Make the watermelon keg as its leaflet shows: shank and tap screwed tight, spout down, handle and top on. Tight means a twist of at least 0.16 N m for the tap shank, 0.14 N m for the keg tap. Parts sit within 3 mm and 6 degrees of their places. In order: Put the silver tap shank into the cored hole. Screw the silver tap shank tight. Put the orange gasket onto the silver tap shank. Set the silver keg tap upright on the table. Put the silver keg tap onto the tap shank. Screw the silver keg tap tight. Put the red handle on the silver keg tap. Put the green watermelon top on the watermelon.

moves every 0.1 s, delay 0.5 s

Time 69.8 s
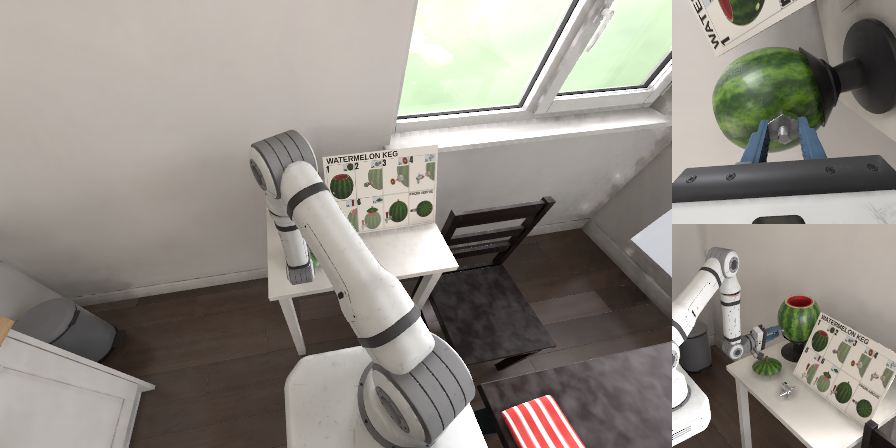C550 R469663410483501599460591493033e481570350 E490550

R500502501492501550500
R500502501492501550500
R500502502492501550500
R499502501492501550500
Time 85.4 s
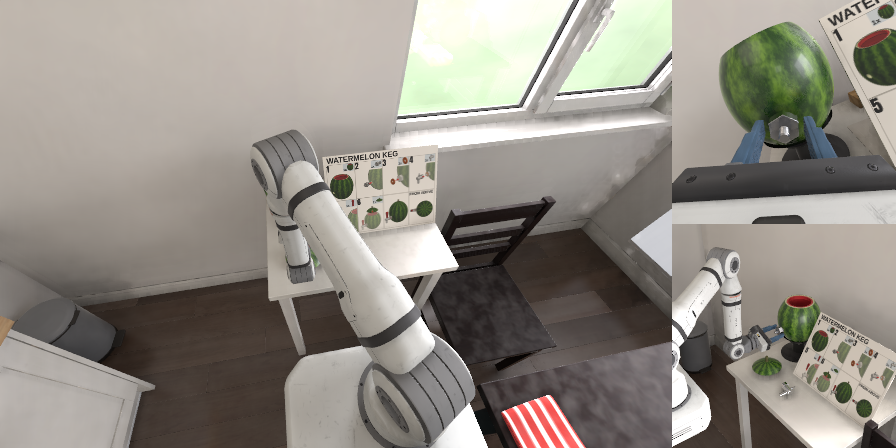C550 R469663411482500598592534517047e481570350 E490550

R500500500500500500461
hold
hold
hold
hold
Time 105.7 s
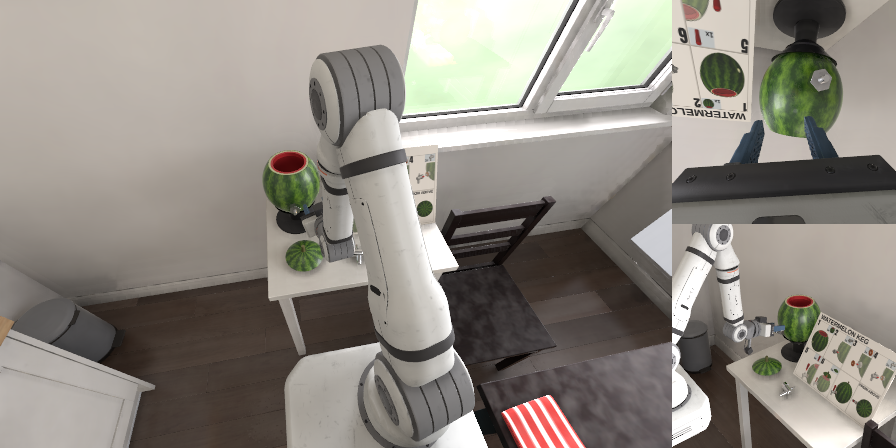C550 R490645401471539588409517463049e515530332 E490550

R528505500483507497500
R528502501482507497500
R528497504482507497496
R527492505482506497500
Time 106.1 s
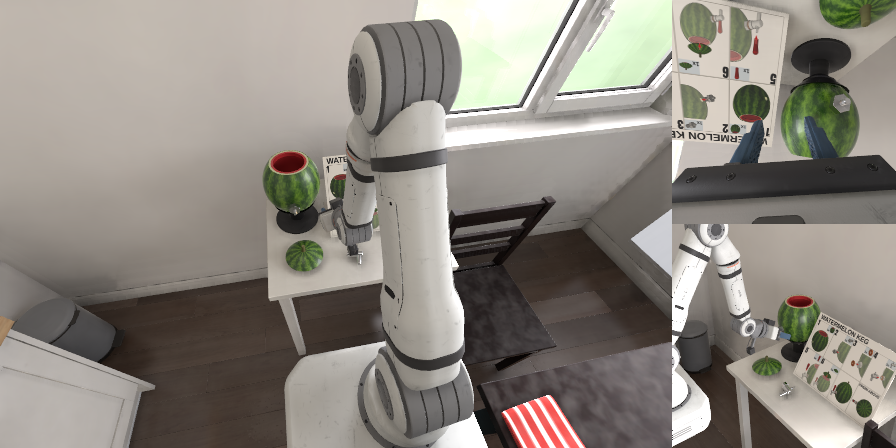C550 R504650399481561577407515465049e523525327 E490550

R527484507482506498500
R526478508482506498500
R524468511482506499500
R522461513483505499500
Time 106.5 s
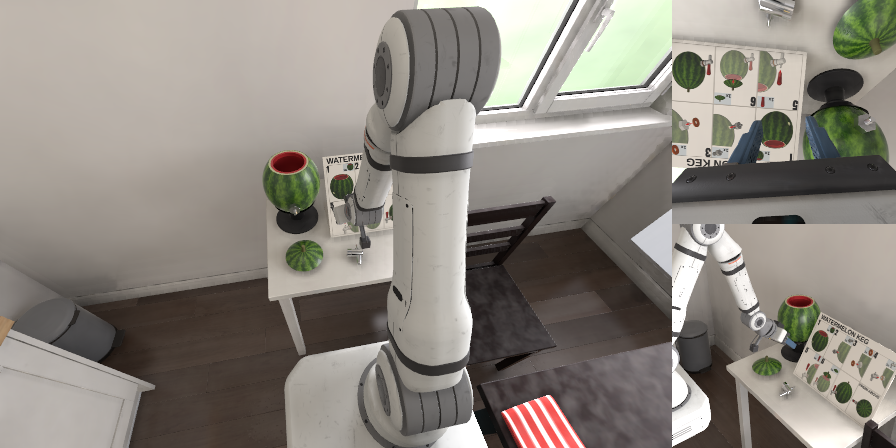C550 R515652399490579561405511471052e528522323 E490550

R515457517485504499500
R509457521487502500500
R504462529488502500500
R503470537488501500500
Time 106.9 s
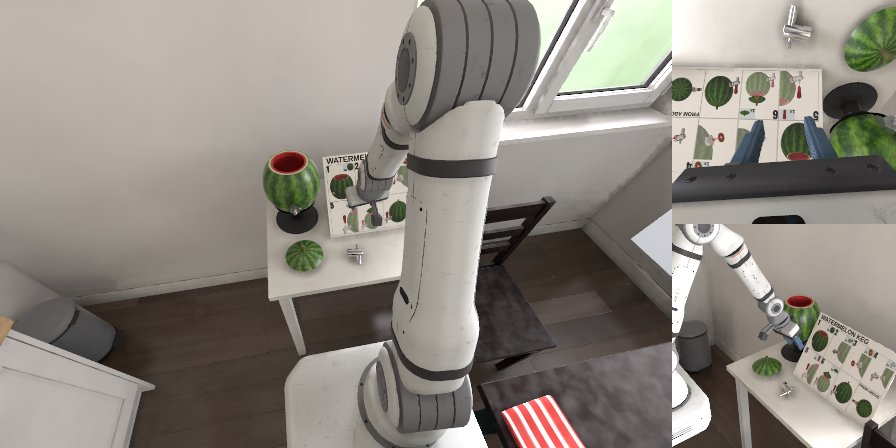C550 R526645402497591541403507477048e532520319 E490550

R501483545489501499500
R501495549490501499500
R501505550492500500500
R501512549493500500500
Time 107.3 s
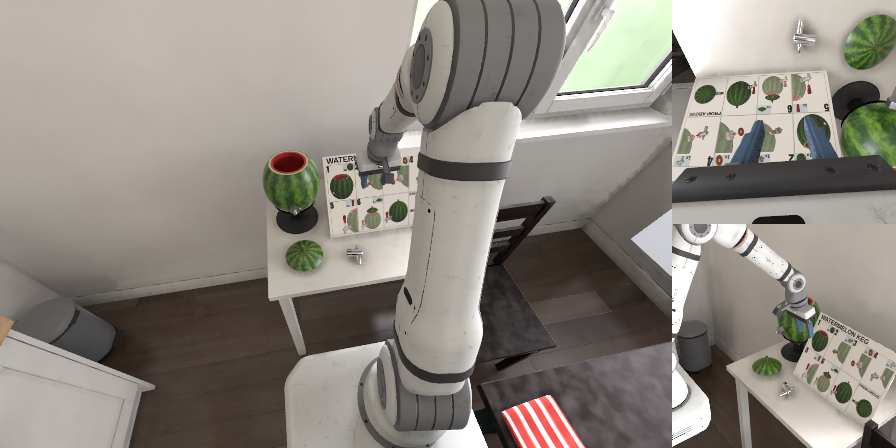C550 R531628410499598522402503480048e534520320 E490550

R500515544495500500500
R499516537496500500500
R498513527
R499511519
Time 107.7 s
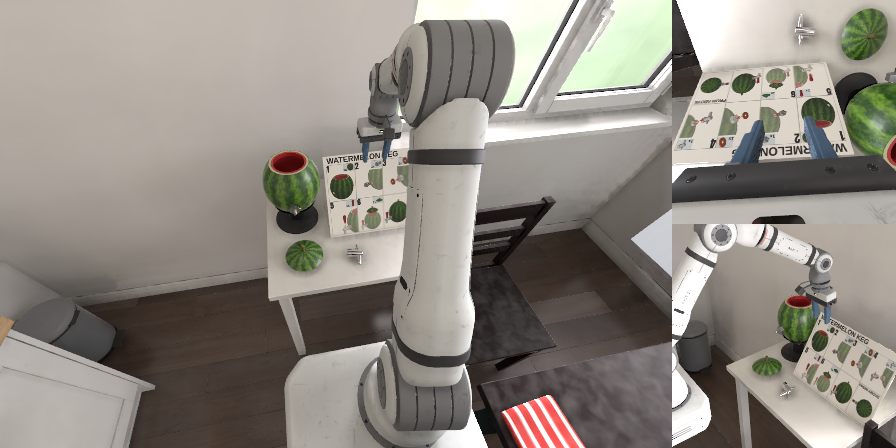C550 R532622428500600507402502482048e534532339 E490550

R499506510
hold
hold
hold
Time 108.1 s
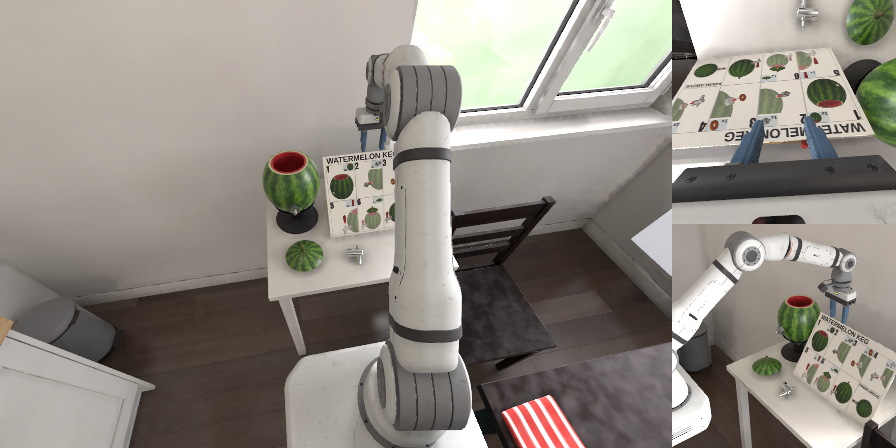C550 R532627443500600500402500482048e534546352 E490550

B502500500
B508500500
B516500500
B524500500
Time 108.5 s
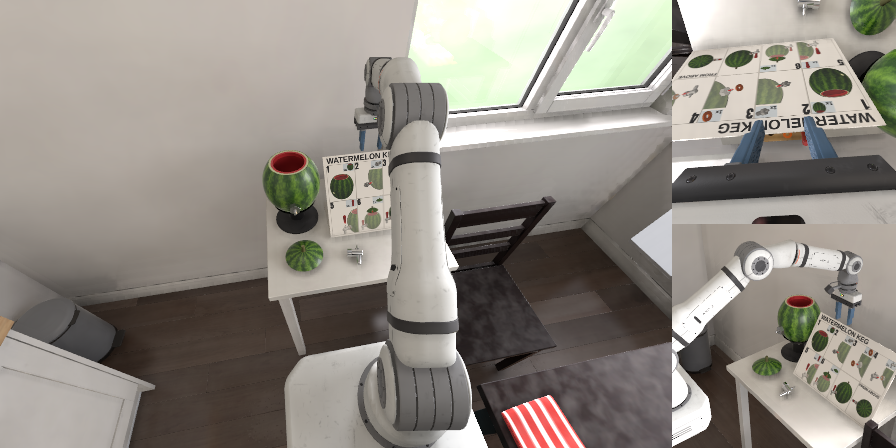C550 R531630448500600499402500481048e533552357 E490550

B531500500
B537500500
B541500500
B543500500
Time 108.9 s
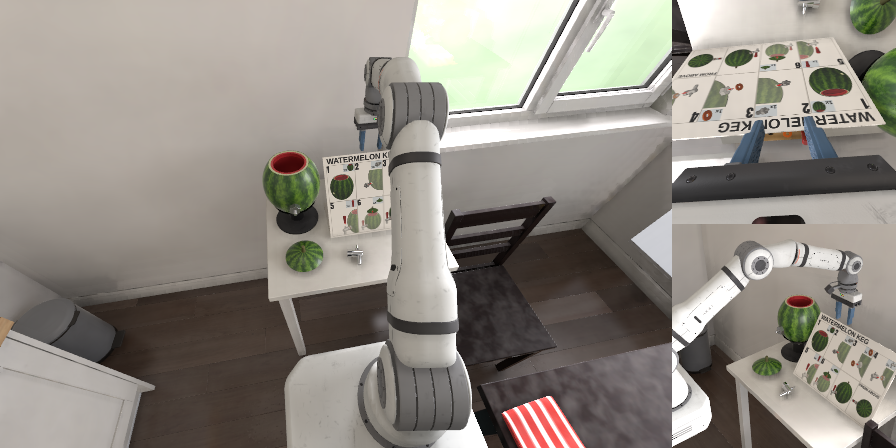C550 R531629448500600500402500481048e533552358 E490550

B544500500
B542500500
B538500500
B533500500
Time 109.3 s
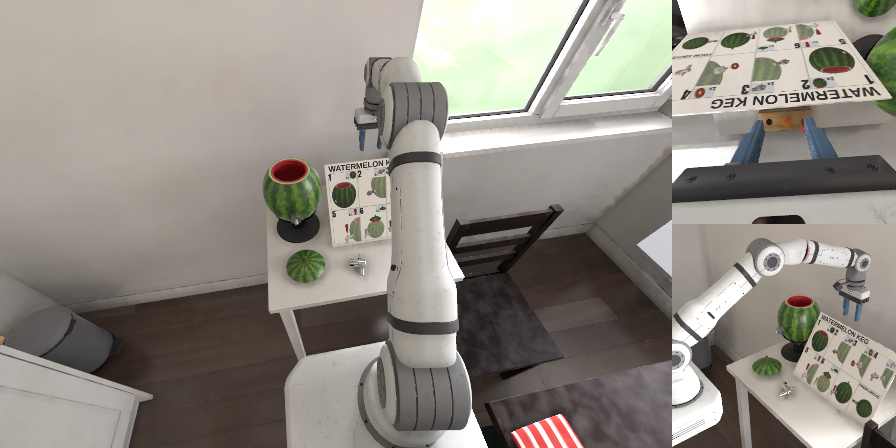C550 R531629448500600500402500481048e533552359 E490550

B526500500
B517500500
B508500500
hold
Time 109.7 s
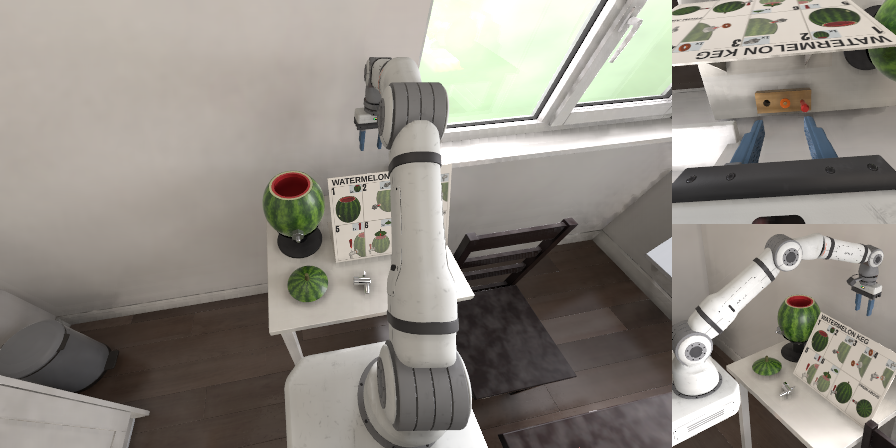C550 R532630448500600499402500481048e533552358 E490550

hold
hold
hold
hold
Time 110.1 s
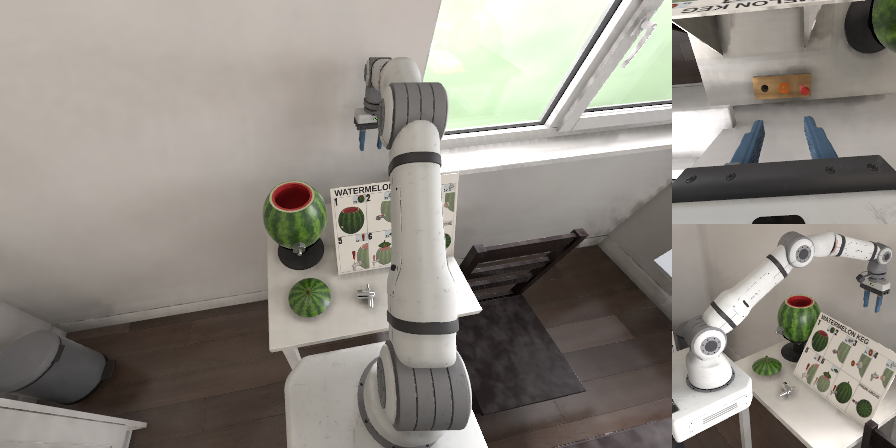C550 R532630448500600499402500481048e533552356 E490550

R500508500500500500503
R500518501500500500497
R499530501
R499536502500500500493
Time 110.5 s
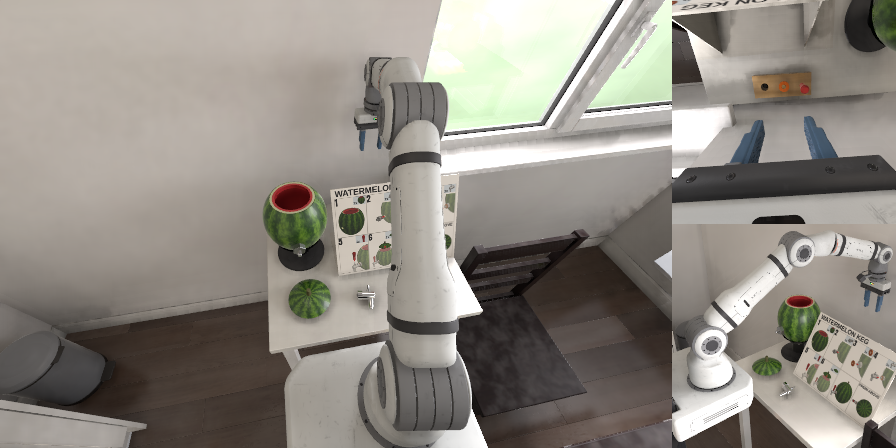C550 R531630448500600499402500481048e533552357 E490550

R499540501
R500542500
R500541500
R500541500
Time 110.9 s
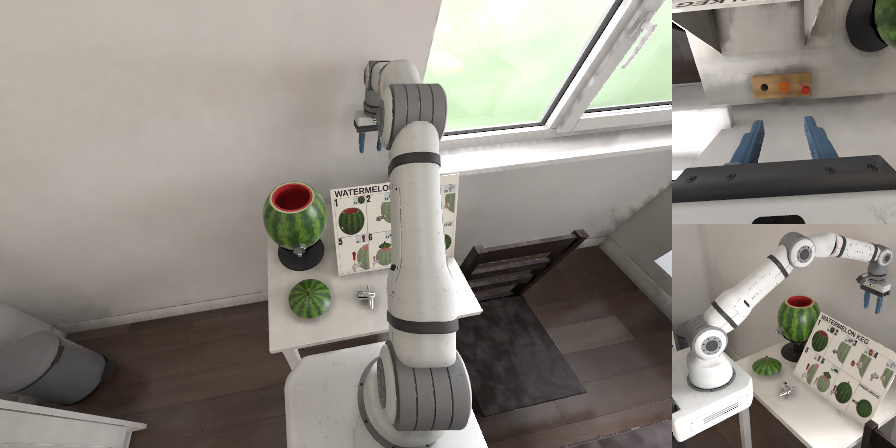C550 R531634448500600499402500481047e533554358 E490550

R500540501501500499503
R500539501
R500535501
R500531500500500500495
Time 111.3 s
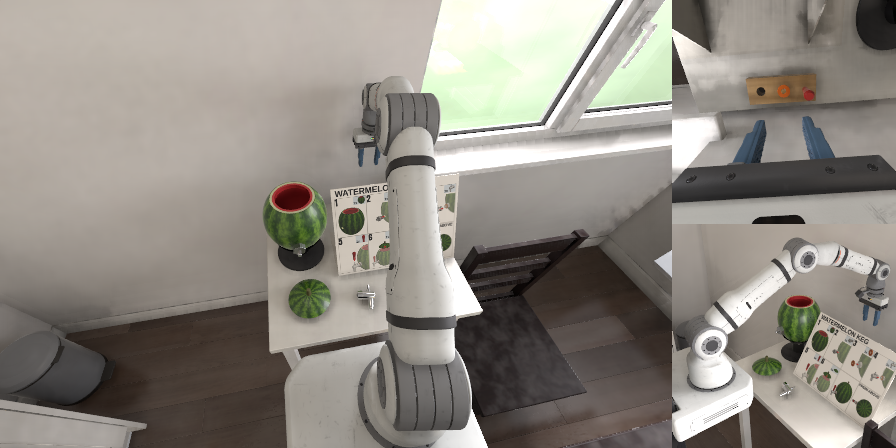C550 R531651449500600499402500481044e533560362 E490550

R500524500
R499517500
R499508500
hold
